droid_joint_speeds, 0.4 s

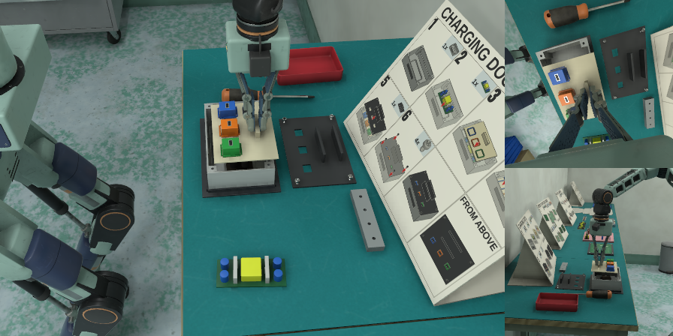R joints 55 56 70 108 -61 65 -51, 499 -54 102, 0 -1 -100, 100 1 0, 7. Torso joints 356. Base. Camera 435 -707 687, 6 67 -74, 100 -8 0

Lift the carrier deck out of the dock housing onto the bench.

[0.05, 0.25, -0.09, -0.70, -0.02, 0.25, -0.65, 1.00, -0.001, 0.000, 0.000, 0.000]
